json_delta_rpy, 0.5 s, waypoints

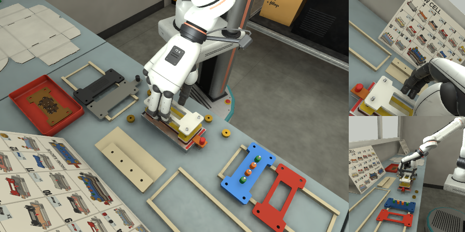R 439 454 91, 3 0 -100, 96 29 3, 49, tips 21 31 176, 33 101 178, 9 101 178, -14 61 79, -31 60 72. Base. Camera 632 753 561, -32 -48 -82, -85 53 2

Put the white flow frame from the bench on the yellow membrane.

{"arm": {"position": {"x": 0.2, "y": 0.2, "z": -11.7}, "rotation": {"roll": 0.1, "pitch": 0.0, "yaw": 0.0}, "grip": 0.25, "thumb": {"thumb_x": 0.8, "thumb_y": 18.0, "thumb_z": -3.8}, "index": {"index_x": -0.8, "index_y": -8.5, "index_z": -1.2}, "middle": {"middle_x": -0.3, "middle_y": -8.9, "middle_z": -2.4}, "ring": {"ring_x": -0.2, "ring_y": 0.4, "ring_z": -0.4}, "little": {"little_x": 0.6, "little_y": 0.0, "little_z": 0.0}}, "base": {"forward": 0.1, "left": 0.0, "turn_left": 0.0}}
